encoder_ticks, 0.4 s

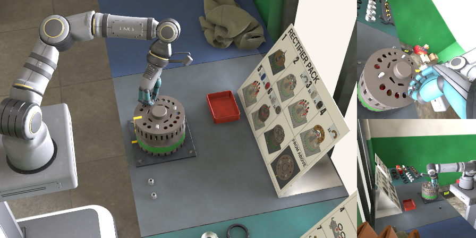R joints 119 -62 98 81 29 107 120, 432 48 130, 0 0 -100, -78 -63 0, 7, tips 14 29 103, 20 48 104, 6 50 104. Torso joints 495. Base. Camera 315 -1001 1279, 12 64 -76, 98 -21 -2
3398,1347,3163,2973,2379,3267,3411,7,14,29,103,20,48,104,6,50,104,495,0,0,2048

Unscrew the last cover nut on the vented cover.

3340,1377,3166,3024,2321,3181,3320,0,15,47,97,18,41,102,5,42,101,495,0,0,2048
